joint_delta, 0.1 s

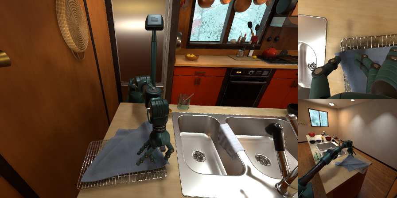R joints -17 60 29 1 76 98, 820 243 992, 26 8 -96, 15 -99 -4, 35, tips 0 -27 144, 35 103 129, 12 26 146, -12 26 146, -35 101 130. Camera 1212 213 1552, -85 -5 -52, -7 100 0

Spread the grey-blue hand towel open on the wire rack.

R496500467511523493505t500497500i500499500m500501500r500501500l500502498
